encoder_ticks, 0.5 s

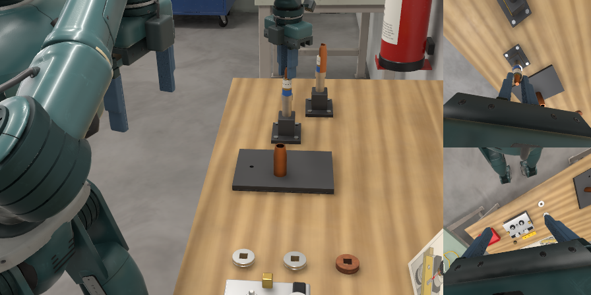R joints 103 18 -60 115 -63 114 -74, 285 -45 372, 0 0 -100, 0 100 0, 110. L joints 42 112 -57 106 103 -74 -123, 277 559 168, 0 0 -100, 87 -49 0, 19. Torso joints 448. Base. Camera 667 -611 695, -38 78 -51, 91 41 -4
3218,2256,1363,3351,1335,3345,1201,110,2525,3325,1399,3250,3219,1211,651,19,448,0,0,2048

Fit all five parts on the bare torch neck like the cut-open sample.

3218,2256,1363,3351,1335,3345,1201,110,2468,3341,1429,3251,3241,1239,1422,19,448,0,0,2048
